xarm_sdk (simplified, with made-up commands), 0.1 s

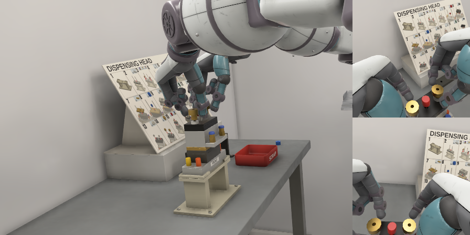R 798 244 235, 4 40 -91, 99 -12 -1, 20, tips 21 31 154, 23 86 155, 8 55 89. L 785 320 235, -4 -40 -92, -99 11 -1, 19, tips 21 -31 153, 23 -86 155, 9 -55 89. Camera 199 1113 404, 61 -77 -18, -79 -60 -11
right.set_servo_cartesian([798.3, 244.3, 235.0, -179.5, -24.0, 82.7])
right.set_gripper_position(139)
right.move_thumb(21.1, 30.6, 153.6)
right.move_index(22.7, 86.0, 154.9)
right.move_middle(8.3, 55.1, 88.9)
left.set_servo_cartesian([784.9, 320.2, 235.5, -179.5, -23.6, -96.6])
left.set_gripper_position(137)
left.move_thumb(20.9, -30.6, 153.4)
left.move_index(22.5, -85.8, 155.0)
left.move_middle(8.6, -54.5, 89.1)

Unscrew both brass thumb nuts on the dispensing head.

right.set_servo_cartesian([797.8, 245.7, 235.0, -179.9, -23.4, 66.8])
right.set_gripper_position(70)
right.move_thumb(21.1, 37.6, 153.6)
right.move_index(23.2, 79.4, 154.9)
right.move_middle(8.9, 54.6, 92.5)
left.set_servo_cartesian([786.4, 319.9, 234.4, -179.7, -24.0, -113.0])
left.set_gripper_position(79)
left.move_thumb(20.9, -36.6, 153.4)
left.move_index(23.0, -80.2, 155.0)
left.move_middle(8.1, -54.7, 93.3)
